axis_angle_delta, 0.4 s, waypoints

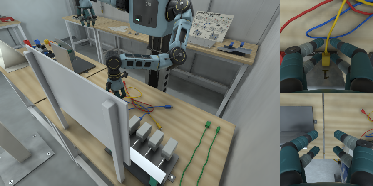R 397 -200 1149, 0 0 -100, -8 100 0, 29, tips 19 -23 131, 19 22 131, -19 23 131, -19 -23 131. L 535 170 864, 3 -1 -100, -6 100 -1, 10, tips 18 14 130, 19 -12 129, -19 -17 131, -19 16 131. Base. Camera 872 618 1360, -59 -50 -64, -66 75 2

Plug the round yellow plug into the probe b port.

right position: 0.0 0.0 0.0; rotation: -0.99 0.14 0.07 0.1; gripper: 2.9; index: 0.0 0.1 0.0; middle: 0.0 0.0 0.0; ring: 0.0 0.0 0.0
left position: -0.7 -0.1 2.2; gripper: 2.6; thumb: 0.0 0.7 0.1; index: 0.0 -0.9 0.3; middle: 0.0 -0.4 0.1; ring: 0.0 0.5 0.0
base: 0.0 0.0 0.0
